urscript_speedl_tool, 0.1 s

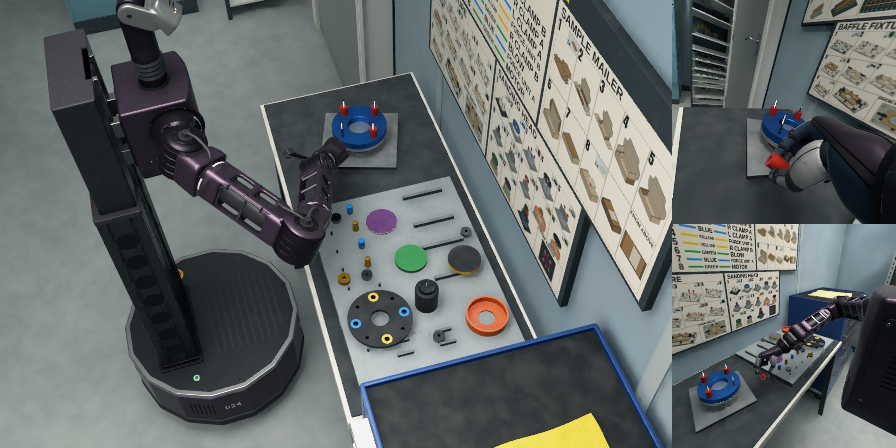R -125 1483 1394, -21 88 43, 59 -24 77, 14, tips 12 26 105, 20 52 106, 5 53 105, -9 35 48, -18 34 44. Base. Camera 1577, -5 78 62, 100 7 0

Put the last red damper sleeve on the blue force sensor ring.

speedl(in_tool([0.007, 0.014, -0.015, -0.27, 0.32, 0.29]), a=5)
rq_move(255)
set_thumb([0.000, 0.000, 0.000])
set_index([0.000, 0.000, 0.000])
set_middle([0.000, 0.000, 0.000])
set_ring([0.000, 0.000, 0.000])
set_little([0.000, 0.000, 0.000])
set_base([0.000, 0.000, 0.00])
